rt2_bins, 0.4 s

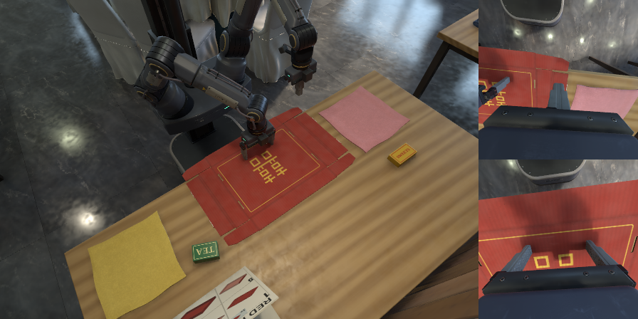R 500 3 795, 0 0 -100, 2 100 0, 110. L 446 236 911, 5 0 -100, -2 100 0, 0. Base. Camera 1035 -358 1706, -49 25 -83, 56 83 -8

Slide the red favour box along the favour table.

0 128 128 133 128 128 128 0 100 84 114 128 97 128 249 128 128 128
